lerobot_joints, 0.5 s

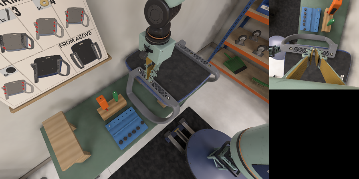R joints 73 39 114 2 26 106, 236 -667 301, 2 0 -100, -1 -100 0, 9. Torso joints 155. Base. Camera 544 -409 841, -31 -39 -87, -78 63 -1
{"j1.pos": 73.2, "j2.pos": 39.0, "j3.pos": 114.3, "j4.pos": 1.9, "j5.pos": 26.2, "j6.pos": 105.5, "grip.pos": 5, "t1.pos": 155.0, "forward.pos": 0.0, "left.pos": 0.0, "turn_left.pos": 0.0}

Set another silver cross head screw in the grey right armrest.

{"j1.pos": 83.3, "j2.pos": 38.0, "j3.pos": 117.5, "j4.pos": -0.1, "j5.pos": 24.7, "j6.pos": 97.3, "grip.pos": 0, "t1.pos": 155.0, "forward.pos": 0.0, "left.pos": -0.1, "turn_left.pos": 0.0}
